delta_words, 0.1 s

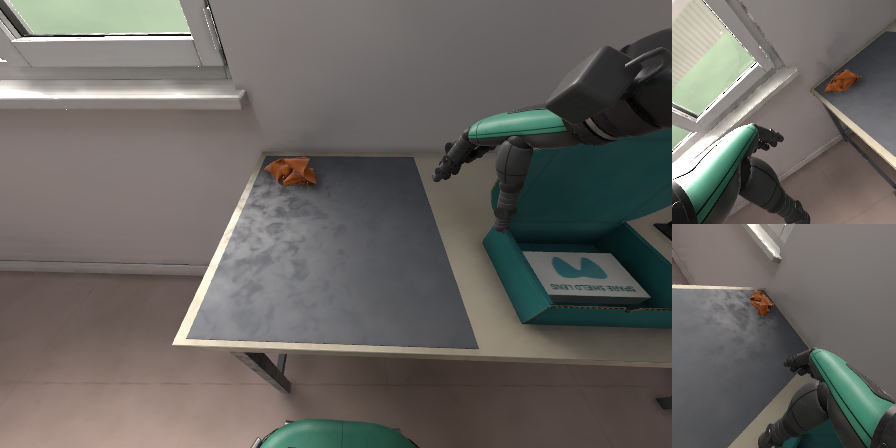R 181 215 248, 0 100 -1, -38 1 93, 96, tips 15 -10 124, 21 104 125, 4 103 126, -12 105 122, -28 102 104. L -433 112 226, 0 100 0, -6 0 -100, 96, tips 15 12 123, 21 -106 124, 4 -106 125, -13 -107 122, -28 -104 102. Base. Head 3 34. Camera 398, -1 74 68, 100 1 0

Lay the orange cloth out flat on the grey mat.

R right 0t500500500i500500500m500501500r500500500l500501499 L right 0i499500500m500507500r500502500 B500500500 E501500
